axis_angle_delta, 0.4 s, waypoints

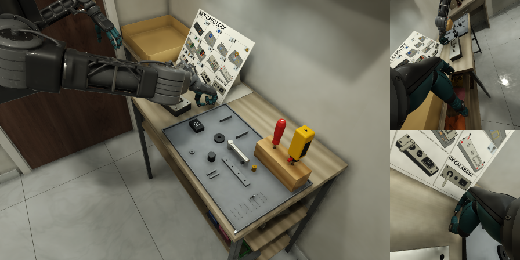R 622 -113 6, -2 -9 -100, 97 -26 0, 7, tips 18 31 107, 18 62 108, 6 44 66, -10 41 59. L 375 396 153, 0 0 -100, -42 91 0, 96, tips 15 12 123, 21 -106 124, 4 -106 125, -13 -107 122. Base. Camera 93 -871 783, 37 60 -71, 85 -53 -1

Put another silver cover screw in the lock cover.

right position: 0.1 2.2 0.0; rotation: 0.00 -0.02 -1.00 18.4; gripper: 0.3; thumb: 0.0 0.1 -0.2; index: 0.1 -0.4 -0.1; middle: 0.0 0.0 0.0; ring: 0.0 0.0 0.1
left position: 0.0 0.0 0.1; rotation: -0.93 -0.35 -0.08 0.7
base: 0.0 0.0 0.0
